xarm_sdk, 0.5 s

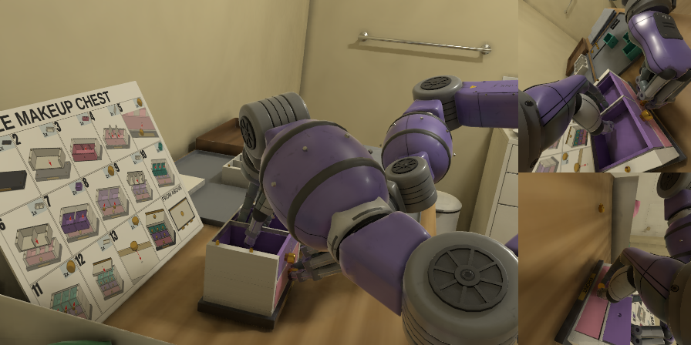R 526 44 47, 81 7 -58, -8 100 0, 2, tips 15 35 124, 16 60 126, 7 44 64, -10 42 57. L 599 43 94, 25 1 -97, -4 100 0, 30, tips 15 -24 125, 21 -69 125, 4 -69 125, -13 -70 122. Base. Camera 419 728 426, 24 -92 -32, -95 -28 9
right.set_servo_cartesian([526.2, 43.6, 47.4, 180.0, 54.4, -175.3])
right.set_gripper_position(19)
right.move_thumb(15.5, 34.9, 124.4)
right.move_index(15.6, 59.7, 125.6)
right.move_middle(6.7, 44.5, 64.3)
right.move_ring(-9.8, 42.4, 57.0)
left.set_servo_cartesian([599.1, 42.8, 94.2, 179.9, 14.7, -177.7])
left.set_gripper_position(267)
left.move_thumb(15.1, -24.0, 124.6)
left.move_index(20.8, -69.4, 125.2)
left.move_middle(3.6, -68.9, 125.1)
left.move_ring(-12.9, -69.9, 122.0)
base.move(0.0, 0.0, 0.0)

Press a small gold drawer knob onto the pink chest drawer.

right.set_servo_cartesian([527.1, 43.9, 47.7, 180.0, 54.5, -175.3])
right.set_gripper_position(2)
right.move_thumb(15.9, 41.8, 122.5)
right.move_index(16.6, 51.5, 122.9)
right.move_middle(6.7, 44.5, 64.5)
right.move_ring(-9.8, 41.7, 56.6)
left.set_servo_cartesian([599.0, 42.8, 92.3, 179.9, 14.7, -177.7])
left.set_gripper_position(265)
left.move_thumb(15.1, -24.9, 124.1)
left.move_index(20.7, -69.4, 125.2)
left.move_middle(3.6, -69.0, 125.1)
left.move_ring(-12.8, -69.9, 122.0)
base.move(0.2, 0.0, 0.0)
